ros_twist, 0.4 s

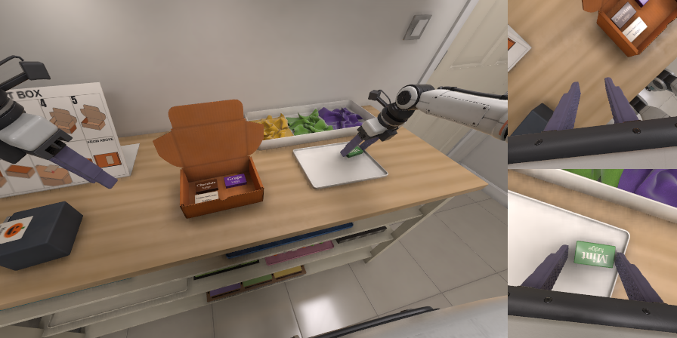R 605 -511 877, 35 4 -94, 17 -99 2, 84. L 483 252 1025, 15 -22 -97, -56 -82 10, 44. Base. Camera 149 -17 1326, 69 -15 -71, -22 -98 0

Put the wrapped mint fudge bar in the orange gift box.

right_twist: {linear: {x: -0.001, y: 0.000, z: -0.002}, angular: {x: 0.01, y: -0.01, z: -0.01}}
right_gripper: {position: 0.044}
left_twist: {linear: {x: 0.000, y: 0.000, z: 0.000}, angular: {x: 0.00, y: 0.00, z: 0.00}}
left_gripper: {position: 0.044}
cmd_vel: {linear: {x: 0.000, y: 0.000}, angular: {z: 0.000}}
